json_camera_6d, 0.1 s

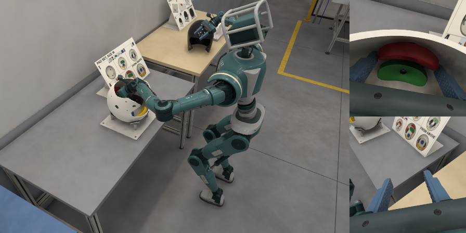R 171 -585 1886, -78 62 9, -52 -72 46, 57. L -350 -137 1566, -73 19 65, 45 -58 68, 103. Base. Camera 1151, 4 -73 -68
{"right": {"position": [0.171, -0.585, 1.886], "rotation": [-0.346, -0.310, -0.886, -0.525, -0.718, 0.457], "gripper": 0.057}, "left": {"position": [-0.350, -0.137, 1.566], "rotation": [-0.509, -0.791, -0.340, 0.453, -0.582, 0.676], "gripper": 0.103}, "base": [0.000, 0.000, 0.000]}

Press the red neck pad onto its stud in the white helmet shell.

{"right": {"position": [0.171, -0.585, 1.886], "rotation": [-0.346, -0.310, -0.886, -0.525, -0.718, 0.457], "gripper": 0.057}, "left": {"position": [-0.351, -0.138, 1.565], "rotation": [-0.507, -0.792, -0.341, 0.453, -0.581, 0.676], "gripper": 0.093}, "base": [0.000, 0.000, 0.000]}
